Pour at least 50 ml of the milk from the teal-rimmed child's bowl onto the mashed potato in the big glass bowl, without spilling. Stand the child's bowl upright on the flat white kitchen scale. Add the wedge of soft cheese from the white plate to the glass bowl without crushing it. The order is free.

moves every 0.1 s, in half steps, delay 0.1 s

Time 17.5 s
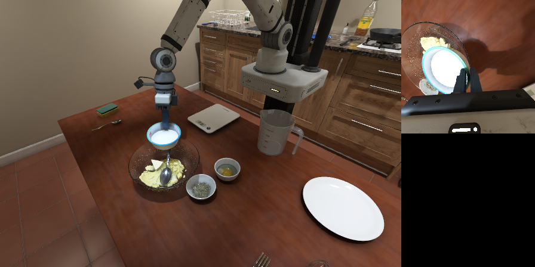C538 R468601393494597478496522597007e528483450

hold
hold
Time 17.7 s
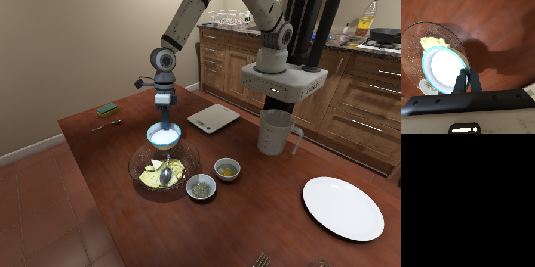C538 R468602393494597478496522597007e528483450

R500498500498500501500
hold
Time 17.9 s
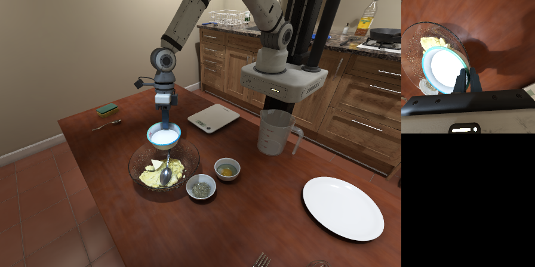C538 R468602393494597478496522597007e528483450

hold
hold
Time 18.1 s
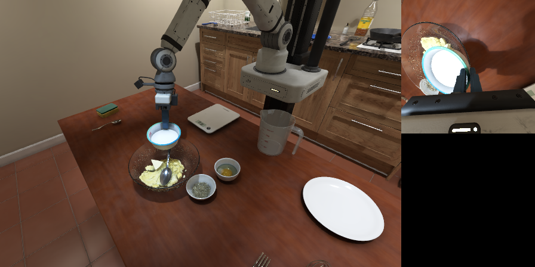C538 R468602393494597477496523597007e528483450

hold
hold
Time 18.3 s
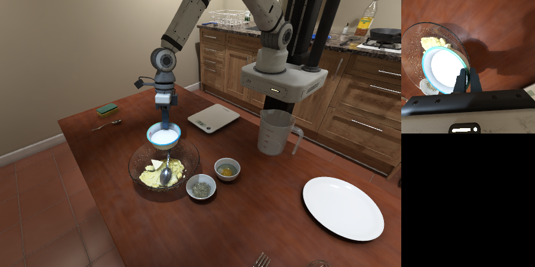C538 R468602393494597477496523597007e528483450

hold
R500498500503500503500
